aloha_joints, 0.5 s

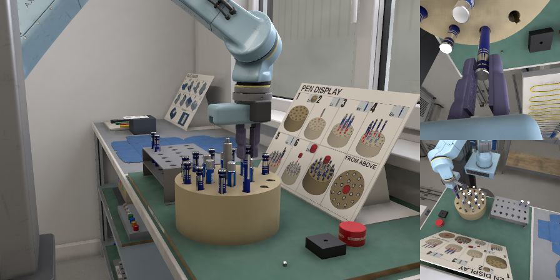R joints 64 37 -47 105 16 62 37, 8 -485 185, 0 0 -100, 1 -100 0, 14. Torso joints 525. Camera -627 -163 350, 92 -35 -20, -36 -93 0
[1.108, 0.639, -0.821, 1.835, 0.287, 1.089, 0.644, 0.19, 0.525]

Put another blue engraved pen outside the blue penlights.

[1.117, 0.657, -0.808, 1.849, 0.319, 1.056, 0.637, 0.12, 0.525]
